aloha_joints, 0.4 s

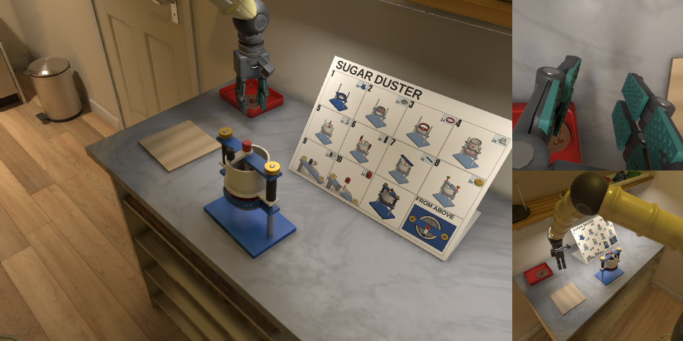R joints 116 -11 -26 83 42 -44 106, 851 -323 105, 1 0 -100, -62 78 0, 44. Torso joints 773. Base. Camera -47 -654 680, 72 25 -65, 33 -94 0
[2.030, -0.192, -0.453, 1.455, 0.741, -0.772, 1.844, 0.39, 0.773, 0.000, 0.000, 0.000]

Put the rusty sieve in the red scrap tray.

[2.062, -0.188, -0.444, 1.519, 0.740, -0.748, 1.808, 0.39, 0.773, 0.000, 0.000, 0.000]
